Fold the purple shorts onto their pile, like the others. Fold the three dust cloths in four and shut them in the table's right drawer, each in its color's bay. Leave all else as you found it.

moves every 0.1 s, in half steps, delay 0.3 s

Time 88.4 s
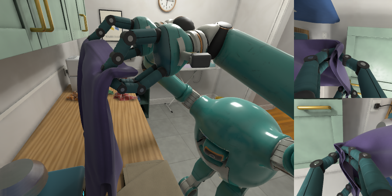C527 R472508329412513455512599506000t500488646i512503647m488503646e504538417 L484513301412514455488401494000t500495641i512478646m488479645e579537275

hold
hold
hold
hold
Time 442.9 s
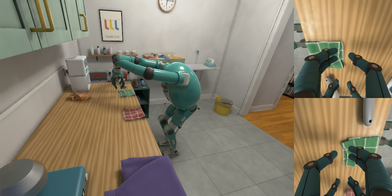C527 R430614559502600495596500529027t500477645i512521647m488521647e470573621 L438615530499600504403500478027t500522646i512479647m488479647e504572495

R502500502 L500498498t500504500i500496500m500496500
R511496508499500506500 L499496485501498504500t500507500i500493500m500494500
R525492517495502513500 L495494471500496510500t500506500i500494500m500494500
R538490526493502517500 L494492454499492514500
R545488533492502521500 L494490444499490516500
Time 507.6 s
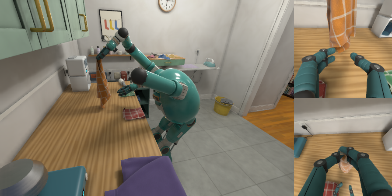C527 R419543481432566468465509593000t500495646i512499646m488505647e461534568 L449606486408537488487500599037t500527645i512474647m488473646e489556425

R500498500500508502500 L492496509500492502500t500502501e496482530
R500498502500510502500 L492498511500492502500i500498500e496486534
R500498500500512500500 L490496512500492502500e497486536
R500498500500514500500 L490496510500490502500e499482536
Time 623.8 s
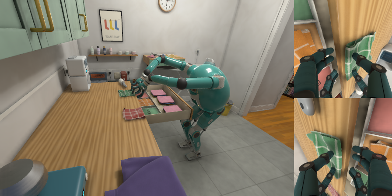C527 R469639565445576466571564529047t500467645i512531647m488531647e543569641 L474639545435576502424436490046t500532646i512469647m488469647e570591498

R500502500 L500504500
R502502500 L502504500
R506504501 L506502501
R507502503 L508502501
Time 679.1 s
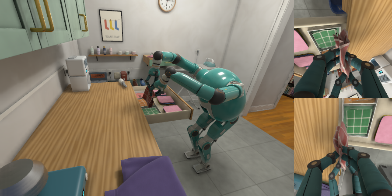C527 R509596491481597487591522536000t500485645i512501647m488502646e564553557 L512606476459583537409466475000t500510647i512492648m488493648e600581421

R502506502 L500496500489500496500
R500506502498500500500 L500496498489500496500
R500504500 L500496498489500494500
R502506502498500502500 L500496500489500494500
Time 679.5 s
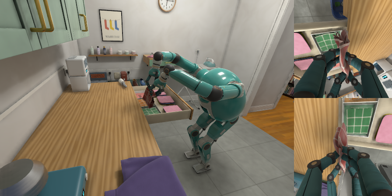C527 R509597492481597485591523535000t500485645i512501647m488502646e563553560 L513605475463588530408468478000t500510647i512492648m488493648e597578424

R502506502 L502494500489500496500
R499504504498500500500 L502496500489500496500
R500504502498500500500 L500496498489500494500
R500504502498500502500 L500498498491500494500
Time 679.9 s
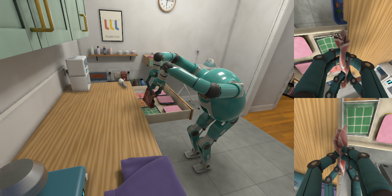C527 R509599492480597484590525535000t500485645i512501647m488502646e562553562 L513604475466591522407470481000t500510647i512492648m488493648e595575428

R500504502498500502500 L500498500491500496500
R500504502 L500498500493500497500
R502504502498500500500 L500498500494500497500
L500498500494500497500
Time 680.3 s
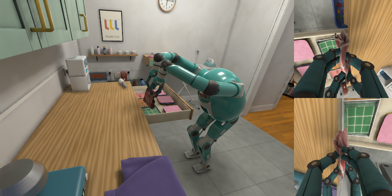C527 R509600492480596482590526535000t500485645i512501647m488502646e562553564 L513603475470594515405472483000t500510647i512492648m488493648e594573432

R500502500 L500496500494500497500
hold
hold
hold
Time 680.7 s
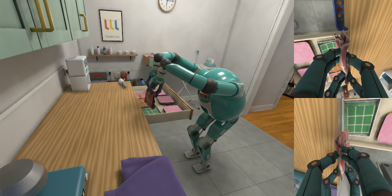C527 R509600493480596481590526534000t500485645i512501647m488502646e561553566 L513603475472595511405474485000t500510647i512492648m488493648e592571434

hold
hold
hold
hold
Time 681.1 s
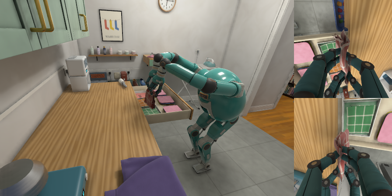C527 R509600493480596481590526534000t500485645i512501647m488502646e561553566 L513603474472596510405474485000t500510647i512492648m488493648e592571435

hold
hold
hold
hold
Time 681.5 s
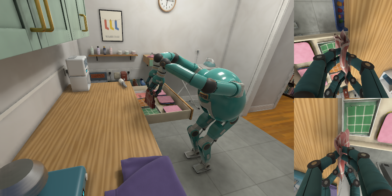C527 R509600493480596481590526534000t500485645i512501647m488502646e561553566 L513603474472596510405474485000t500510647i512492648m488493648e592571435

hold
hold
hold
hold
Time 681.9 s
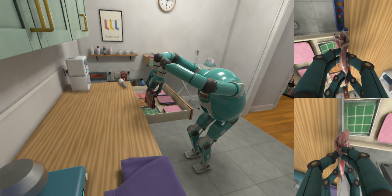C527 R509600493480596481590526534000t500485645i512501647m488502646e561553566 L513603474472596510405474485000t500510647i512492648m488493648e592571435

hold
B500498500
B500495500
B500491500
L500500502 B500488500
B500485500
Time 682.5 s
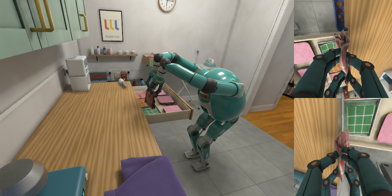C527 R509600493480596481590526534000t500485645i512501647m488502646e561553566 L513603475472596510405474485000t500510647i512492648m488493648e592571436

B500482500
B500478500
B501475500
B501473500
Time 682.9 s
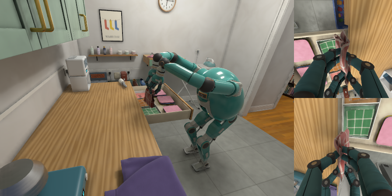C527 R508600498480596481590526534000t500485645i512501647m488502646e560553571 L512603479472596510405474485000t500510647i512492648m488493648e591571440

B500471500
B500469500
B500467500
B500465500
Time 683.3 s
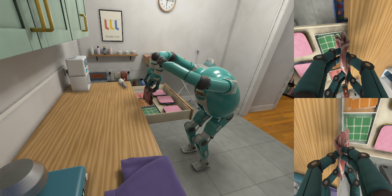C527 R505600508480596481590526534000t500485645i512501647m488502646e557553581 L509603490472596510405474485000t500510647i512492648m488493648e588571451

B501464500
B501463500
B500462500
B500462500
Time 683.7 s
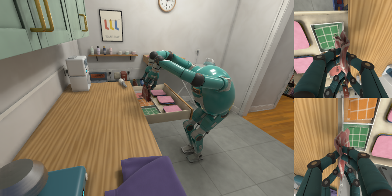C527 R501600522480596481590526534000t500485645i512501647m488502646e553553595 L505603504472596510405474485000t500510647i512492648m488493648e584571465

B500462500
B500462500
B501463500
B501464500
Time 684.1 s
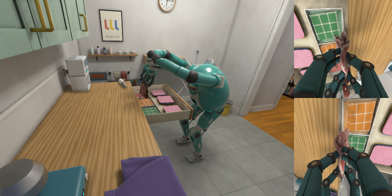C527 R497600538480596481590526534000t500485645i512501647m488502646e548553612 L501603520472596510405474485000t500510647i512492648m488493648e579571481

B500465500
R500500500 B500466500
B500467500
B500470500
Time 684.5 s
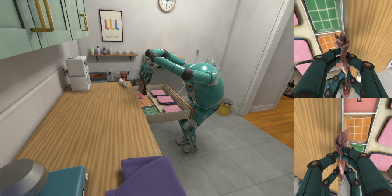C527 R492600554480596481590526534000t500485645i512501647m488502646e544553627 L496603536472596510405474485000t500510647i512492648m488493648e575571497

B501472500
B501475500
B500478500
B500480500
